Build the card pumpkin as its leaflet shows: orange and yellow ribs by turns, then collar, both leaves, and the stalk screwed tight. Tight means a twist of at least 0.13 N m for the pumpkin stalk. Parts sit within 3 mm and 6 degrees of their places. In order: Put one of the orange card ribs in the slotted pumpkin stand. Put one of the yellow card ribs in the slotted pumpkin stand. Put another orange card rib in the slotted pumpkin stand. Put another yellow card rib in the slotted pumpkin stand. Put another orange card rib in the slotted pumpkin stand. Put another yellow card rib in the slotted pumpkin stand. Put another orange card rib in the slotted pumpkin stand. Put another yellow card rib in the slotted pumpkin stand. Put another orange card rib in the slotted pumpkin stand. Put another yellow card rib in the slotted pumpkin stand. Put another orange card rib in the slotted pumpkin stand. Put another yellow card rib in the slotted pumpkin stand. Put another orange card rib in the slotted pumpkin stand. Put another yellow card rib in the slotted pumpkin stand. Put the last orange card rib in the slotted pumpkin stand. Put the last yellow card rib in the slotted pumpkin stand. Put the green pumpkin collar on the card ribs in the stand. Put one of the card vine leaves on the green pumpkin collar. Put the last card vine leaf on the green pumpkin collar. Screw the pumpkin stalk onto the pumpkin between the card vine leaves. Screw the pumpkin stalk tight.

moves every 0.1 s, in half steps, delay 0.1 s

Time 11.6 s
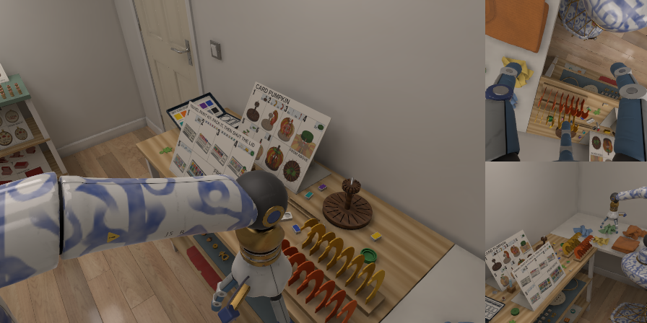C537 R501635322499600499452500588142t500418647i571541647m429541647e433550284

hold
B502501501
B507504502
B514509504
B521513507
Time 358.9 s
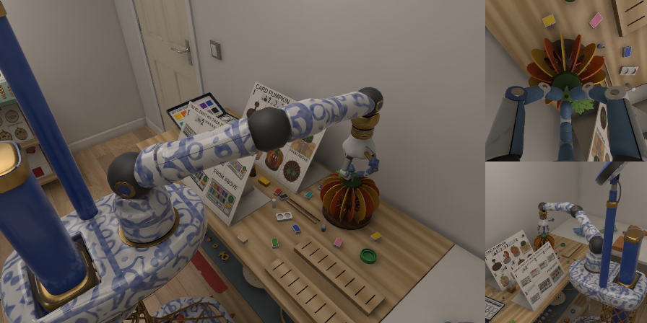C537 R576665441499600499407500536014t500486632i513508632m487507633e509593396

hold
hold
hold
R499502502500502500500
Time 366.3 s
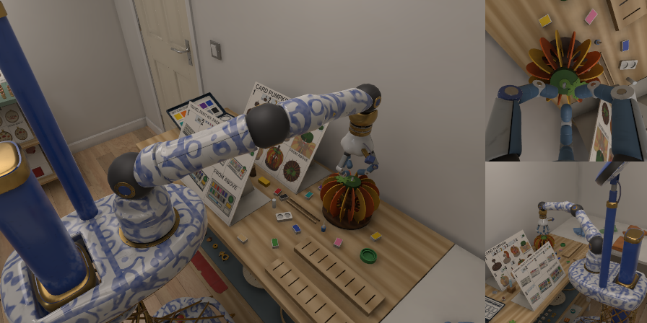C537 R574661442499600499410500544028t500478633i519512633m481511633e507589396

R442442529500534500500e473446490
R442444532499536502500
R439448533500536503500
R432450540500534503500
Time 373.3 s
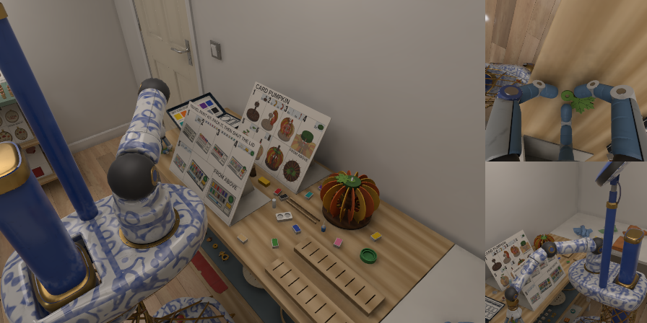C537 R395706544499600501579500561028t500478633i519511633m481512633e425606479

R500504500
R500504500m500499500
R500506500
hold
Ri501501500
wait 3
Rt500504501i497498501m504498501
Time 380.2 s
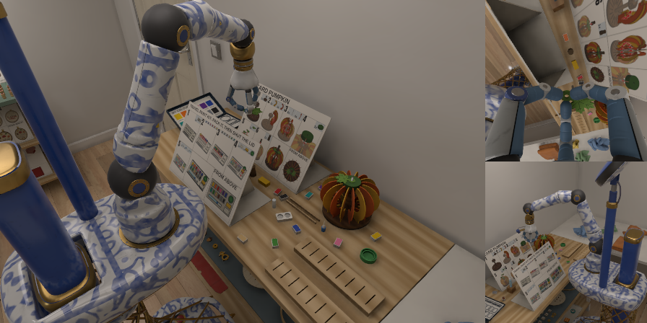C537 R497629487500600502597501475014t500486632i514507632m487507632e459544419

R586512449500520500500
R582518451501520498500
R581520450500520497500
R583516447498520499500
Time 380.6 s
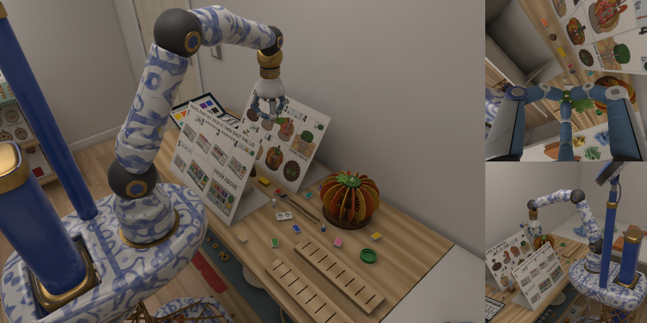C537 R516633476500600502592501460014t500486632i514507632m487507632e465546417

R589514446498520499500
R588514450501520498500e547526487
R587516454501520498500
R585516450498520499500t500502500m504497497
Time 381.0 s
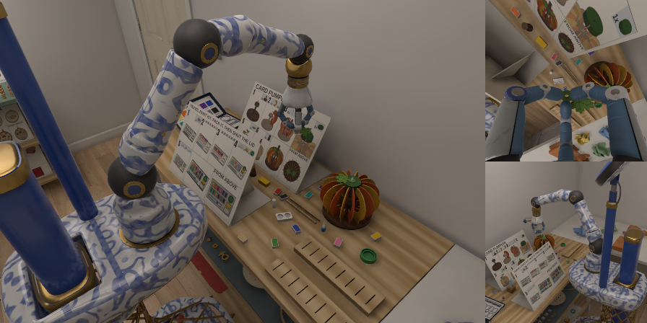C537 R536636464500600502584501446014t500486632i514507632m487507632e474551415

R583520447498522499500
R579524449501528498500
R577528452500532497500
R573534457500534497500
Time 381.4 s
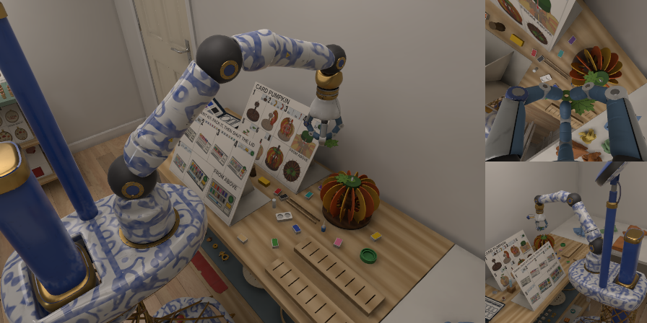C537 R554641453500600501572501431014t500486633i513507632m486507632e485559413

R569538463501534498500
R565540465500534500500
R558544468498534499500
R544550477500528497500
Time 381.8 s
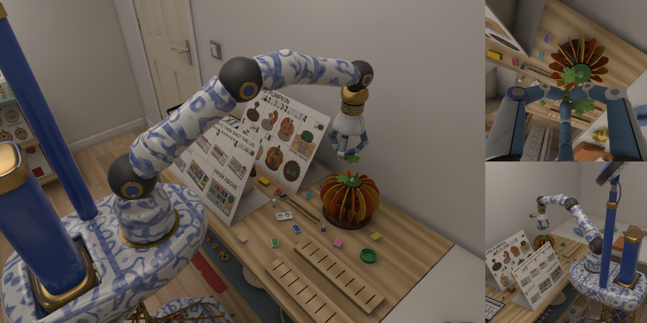C537 R569649445500600501552501414014t500486633i513507632m486507632e495571414

R532556483500520497500
R517554490500512497500
R507546497t500503497i496498497
R502530501
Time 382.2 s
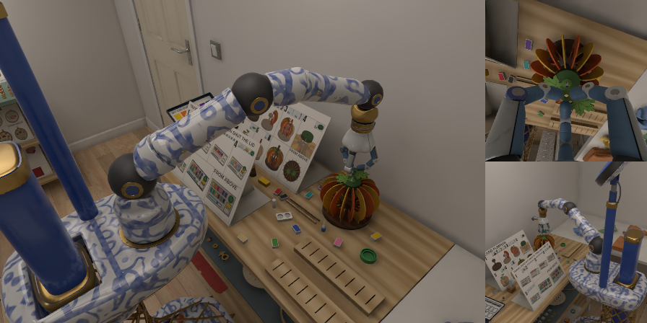C537 R575661442501600501540500408014t500486633i513507632m486507632e501580414

R500516503500500500500
R499506502
hold
hold
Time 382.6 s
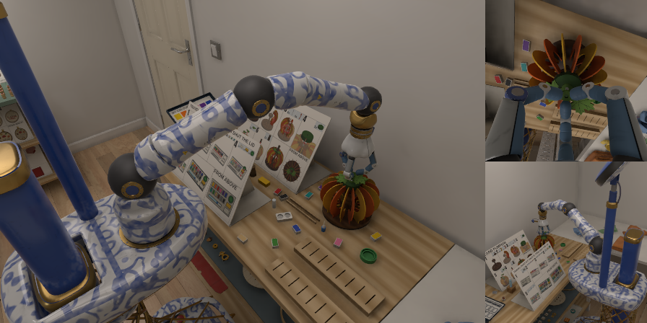C537 R575665442501600501540500408014t500486632i513507632m487507632e502582415

hold
hold
R500500500
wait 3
R500502497500502500500
R501504496500504500500
R500504497500504500500i497497498m504498498
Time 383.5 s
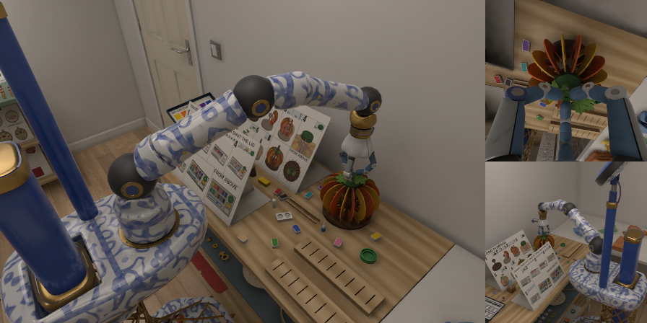C537 R575665442501600501539500408014t500486632i513507632m487507632e502582414

R500504500
R500506500
R500508500
hold
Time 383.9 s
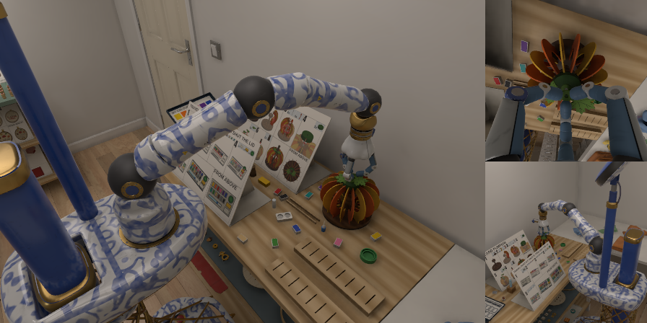C537 R575666442501600501538500407014t500486632i514507632m487507632e502583414

hold
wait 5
R500500497500502500500
R500500497500506500500
R500502497
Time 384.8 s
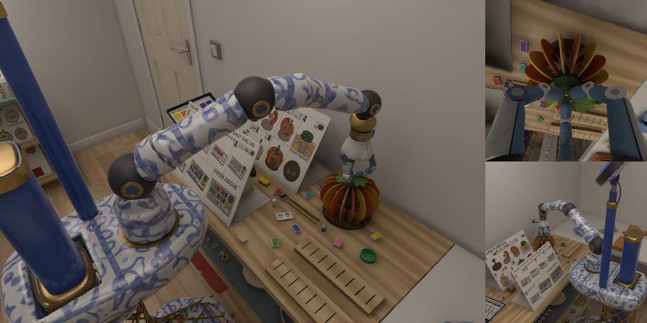C537 R575667441501600501537500407014t500486632i514507632m487507632e502583414

hold
R498504499
R500506500
R500506500
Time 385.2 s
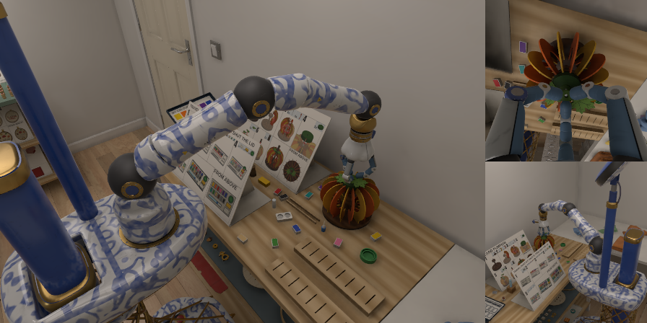C537 R575667441501600501535500406014t500485632i514507632m487507632e502583414

R500504500
R500504500
hold
hold
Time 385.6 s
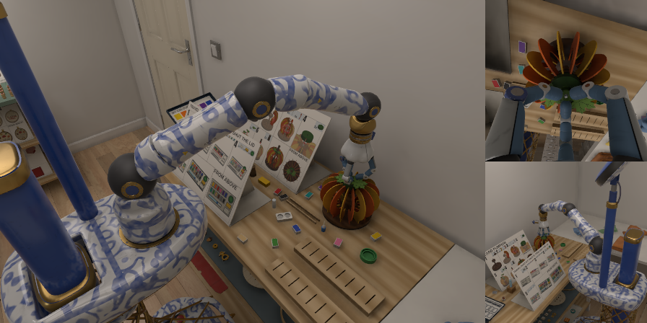C537 R575668441501600500535500406014t500485632i514507632m487507632e502583415

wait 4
R500502500500502500500
R498502499500504500500
R498502499
R500504500m502497498
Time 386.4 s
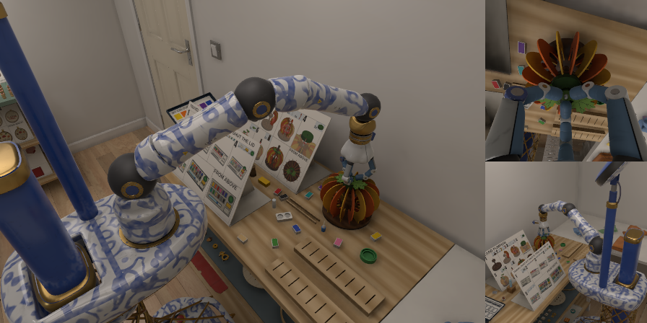C537 R575669441501600500534500406014t500485632i514507632m487507632e502583415

hold
R497502500
R497500500i498499499m502498499
Rt500503498m501498499
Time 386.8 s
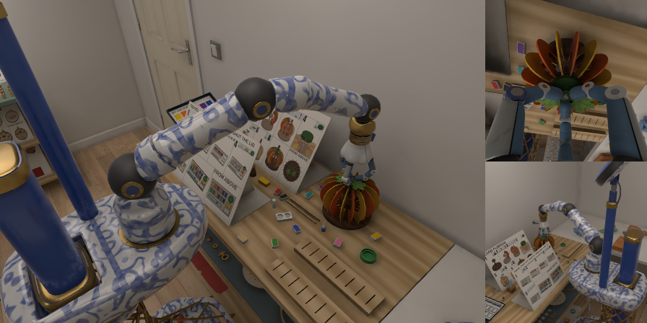C537 R575670441501600500533500406014t500485632i514507632m487506632e502583415

hold
Rm502499499
hold
hold
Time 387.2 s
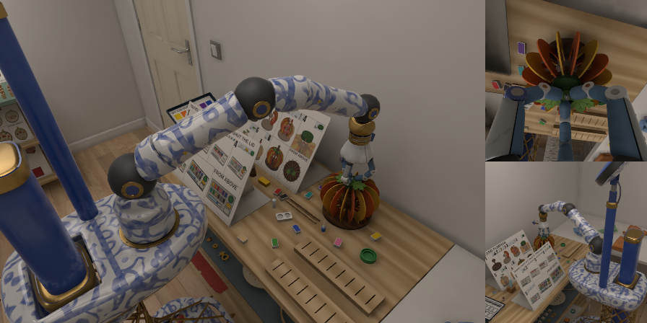C537 R575670441501600500533500406014t500486632i514507633m487506632e502583415

Rt500501499i499499499m501499499
Rt500499500i499500500m500499500
Ri501501500m499500500
Rt500498500i502501500m498501500
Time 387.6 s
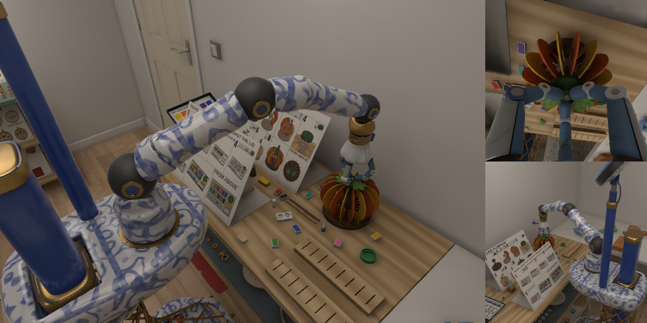C537 R575670441501600500533500406014t500485632i514507633m487506632e502583415

Rt500497500i503502500m497502500
Rt500494500i505503500m495504500
hold
Rm497503500
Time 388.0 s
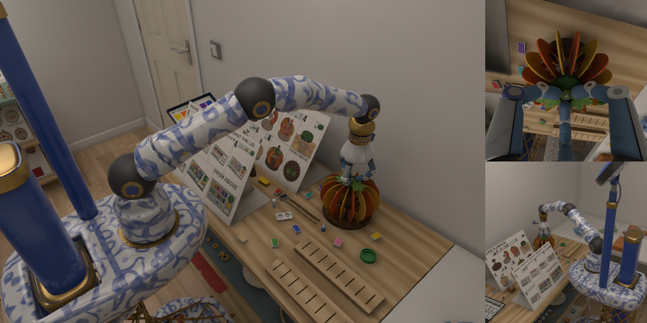C537 R575670441501600500533500406020t500482632i517509633m484507632e502583415

Ri501501500
Rt500499501i500501500
hold
Rm500501500
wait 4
R500496500
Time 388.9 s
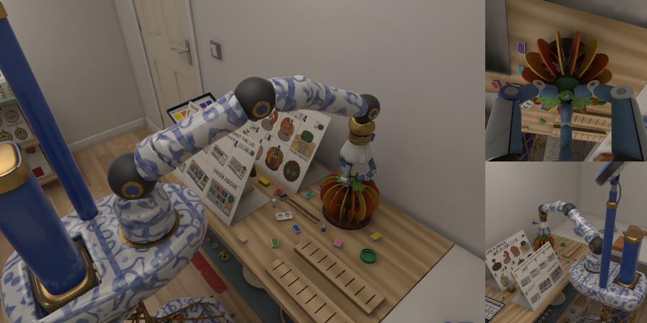C537 R575670441501600500533500406028t500478633i519511633m481511632e502583415

R498488499
R500476497
R501466498e497490490
R502462501
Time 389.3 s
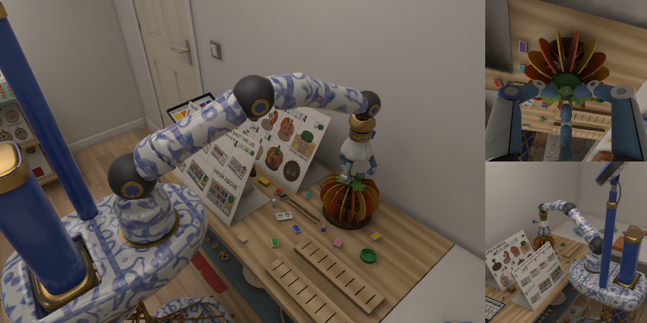C537 R575666441501600500533500406028t500478633i519511633m481511632e502582414

R502464501
R502472501
R500482500
hold
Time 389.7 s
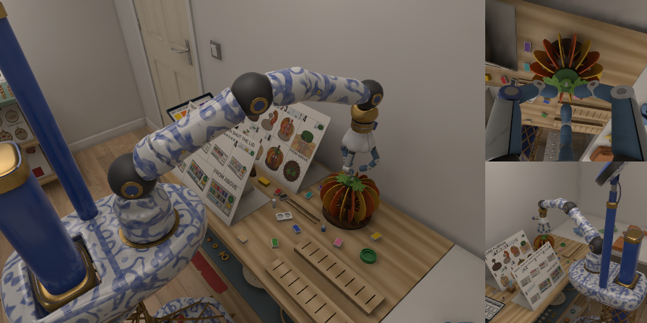C537 R575659441501600501533500406028t500478633i519511633m481511632e501580413

hold
hold
Rt500498502i502501502m498501503
Rt500485510i513508510m487507511
Rt500465515i532518516m468518516
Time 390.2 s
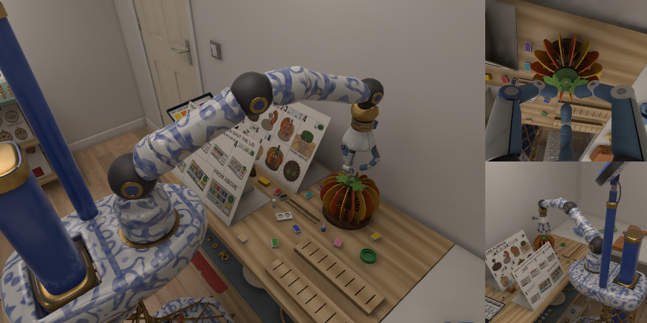C537 R575659441501600500533500406030t500477634i520511634m480512634e501580414

Rt500451512i545526512m455526512
Rt500456504i540523504m460523504
Rt500472498
hold
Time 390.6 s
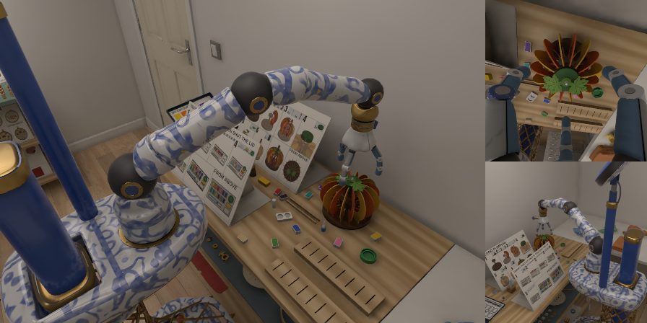C537 R575659441501600500533500406134t500426648i565537648m435537649e501580413

hold
hold
R499498502500494500500t500510500i495497500m504498499
R495498504500488500500t500515501i490495500m509495500
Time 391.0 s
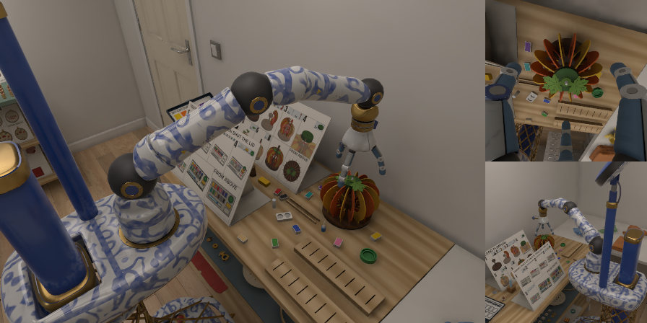C537 R575659441501600500534500406142t500418646i571541647m430540647e501580413

R492498504500482500500t500513500i490494500m509495500
R489496505500476500500t500508500i491495500m509495500
R487496508500470500500t500505499i491495499m509495499
R486496512500466500500t500504500i491495500m509495500
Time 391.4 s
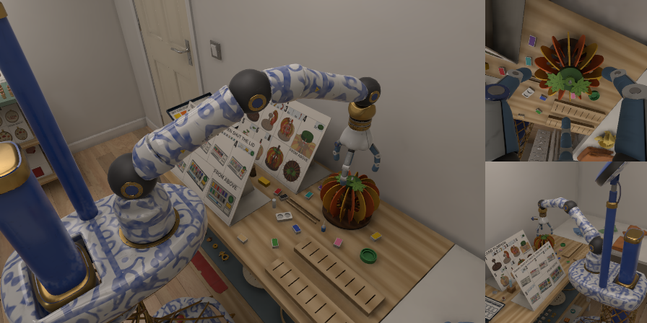C537 R573658442501600501549500413118t500434647i559534647m441534647e500578413

R485496511500466500500t500504500i491494500m509495500
R485496511500464500500t500506500i490494500m510494500
R484498508500464500500t500507500i490494500m510494500
R486496509500464500500t500508500i490494500m510494500
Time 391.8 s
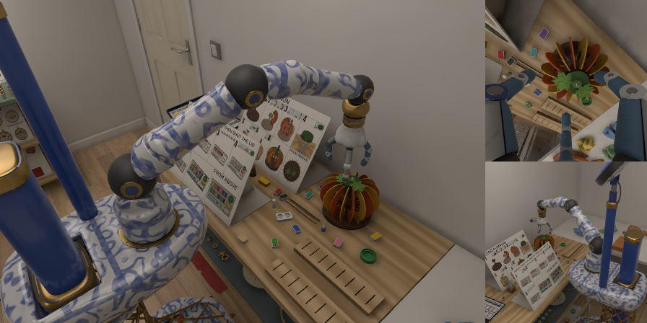C537 R570657445501600501571500429097t500440647i547527647m452528647e498575413

R486496509502464501500t500508500i490494500m510494500
R483496510502464501500t500508500i490494500m510494500
R485496511500464500500t500508500i489494500m510494500
R485496511500466500500t500509500i489494500m511494500
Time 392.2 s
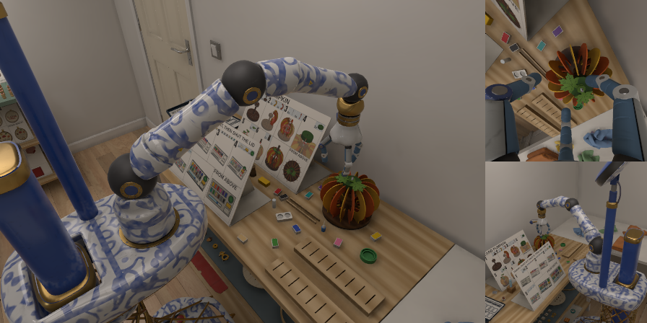C537 R566657447501600502587500452073t500450647i536520647m464521647e497573412

R486498509500466500500t500512500i491495500m510494500
R486498509499464502500t500512500i495497500m505497500
R485498511499464502500t500512500i497498500m504498500
R483498510500464500500t500502500i496498499m504498499
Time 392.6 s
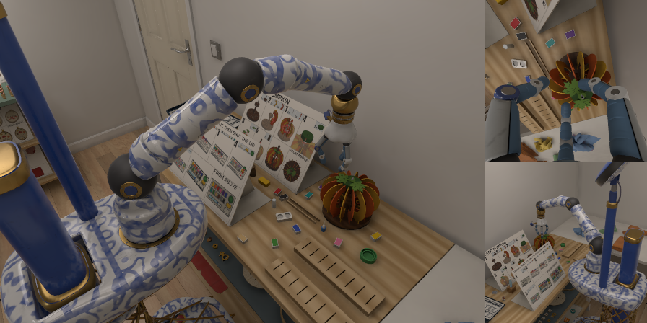C537 R563656449500600501597500477049t500463647i526515647m473515647e495571411

R484498508500464500500t500506498i490494496m511494496e497492488
R485498507500466500500t500504500i499500500m501500500
R486498509500464500500t500506499i496498499m504498499
R486498509502464501500t500510498i491495497m508495497
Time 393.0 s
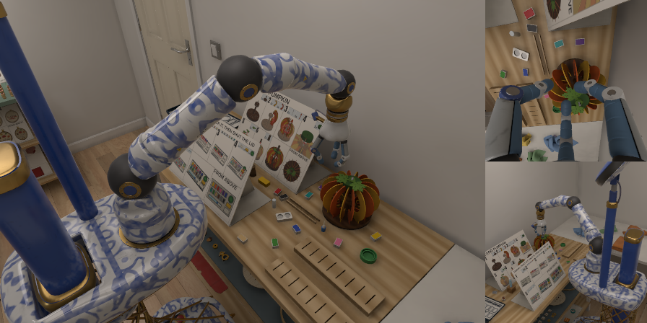C537 R560656451500600501600500505036t500470646i521512645m479512645e495569410

R484498508502464501500t500499501i503502501m497501501
R484498508500464500500t500499501i506503502m494503502
R482498512500464500500
R482500512500464500500
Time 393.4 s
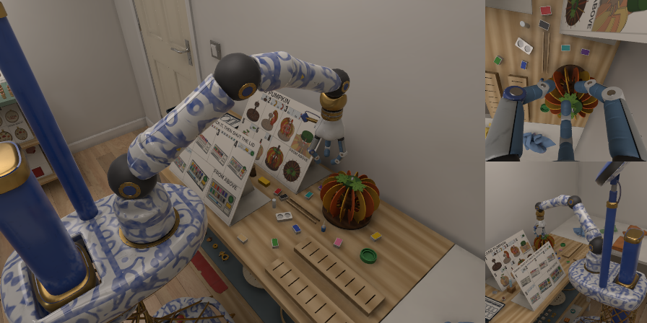C537 R556656453500600502595500532037t500472646i522513646m478513646e494567408

R483500510499466502500
R483498510499466502500
R483500513500464500500
R485500514500464500500
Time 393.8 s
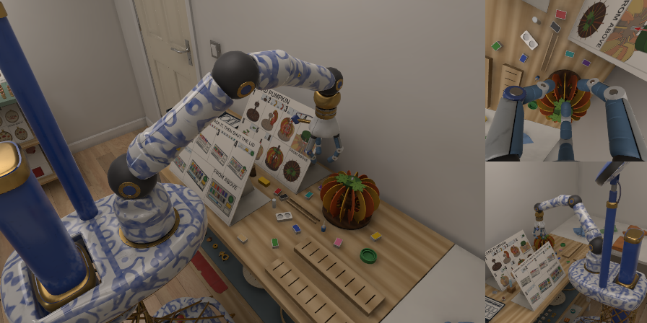C537 R552656456499600501582500557041t500472646i525514647m475514647e493566408

R483500513500464500500
R482502512500464500500
R485500511500464500500
R485500514500464500500e503504492
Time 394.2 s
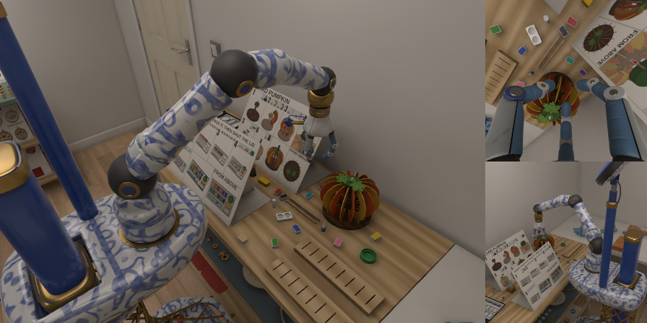C537 R549656458499600501563500577041t500472646i525514647m475514647e492565408

R483500513500464500500
R483498510502466501500
R483498510502466501500
R485498511500464500500
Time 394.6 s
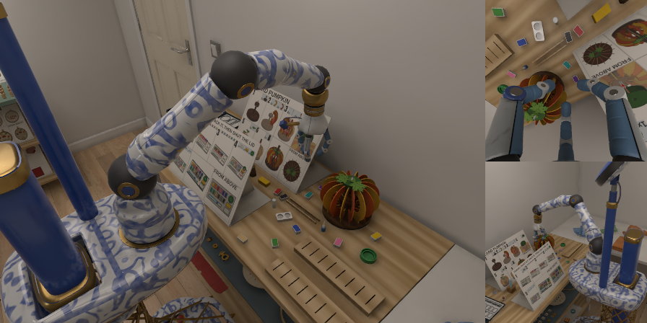C537 R545656461499600501540500592041t500472646i525514647m475514647e492565406

R485498514500464500500
R483498513500464500500
R482500512500464500500
R482500512500464500500
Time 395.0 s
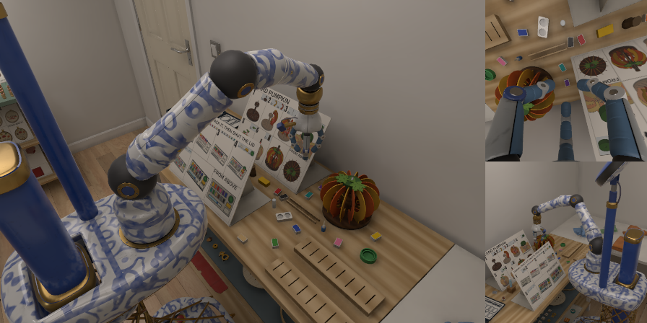C537 R542655463499600501513500599041t500472646i525514647m475514647e492565406

R481500513500464500500
R479502515500464500500
R481504516500464500500
R480504518500464500500
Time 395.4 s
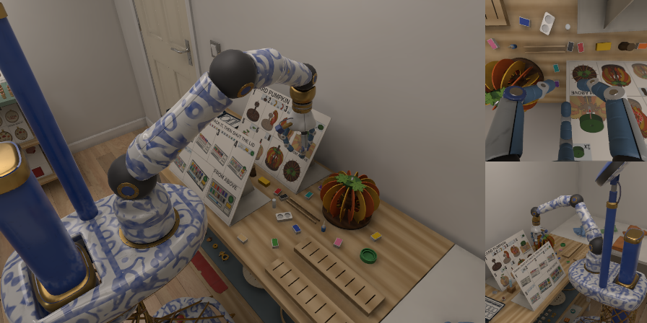C537 R537656467499600500485500599041t500472646i525514647m475514647e492565406

R477504518499464502500
R476504520500464500500
R475506521500466500500e504506501
R471506523500464500500
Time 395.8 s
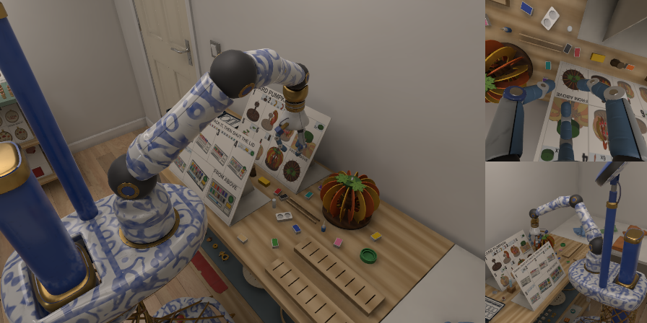C537 R533657471499600500458500591041t500472646i525514647m475514647e492565407

R471508526500464500500
R471510526500464500500
R471510526500464500500
R471510526500466500500
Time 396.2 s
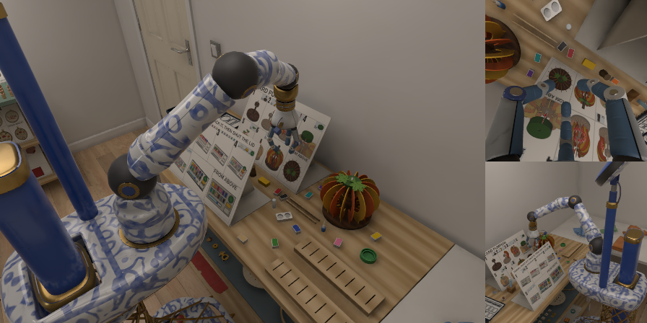C537 R526659476499600499435500576041t500472646i525514647m475514647e493566408

R471512526500464500500
R471512526502464501500
R472510524502464501500
R471508523500464500500
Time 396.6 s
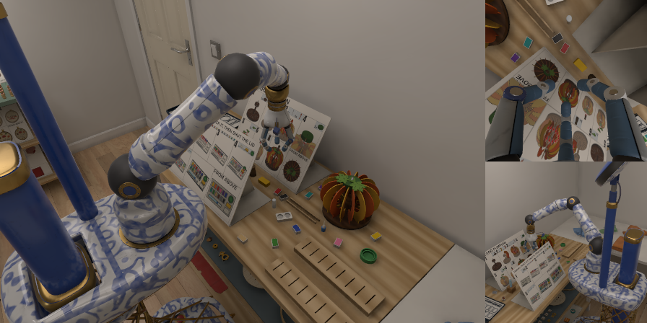C537 R520662482499600499416500555041t500472646i525514647m475514647e494568411

R468510527500464500500
R471512526500466500500e508516513
R484506515500480500500
R494502505
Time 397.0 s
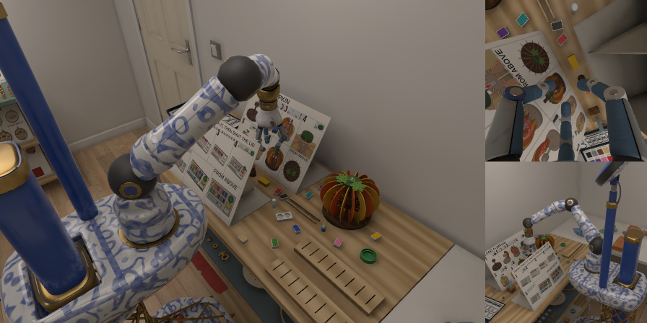C537 R514664488499600499405500532041t500472646i525514647m475514647e495571414

hold
hold
R486506512500486500500
R470516525500470500500
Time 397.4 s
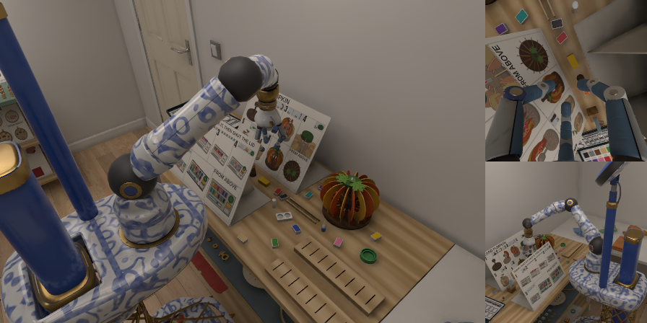C537 R513664488500600499404500529041t500472646i525514647m475514647e495571415

R459532532500464500500
R456548530500468500500
R458562524500480500500
R463568517
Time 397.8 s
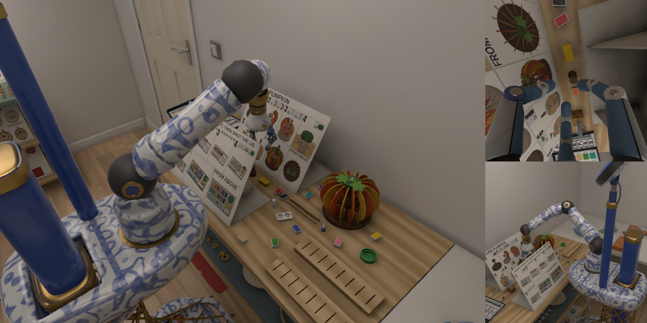C537 R504673495500600498400500505041t500472646i525514647m475514647e496575421

R475564511501498498500
R485554507e510530517
R493540503e511524508
R498528499e505514506
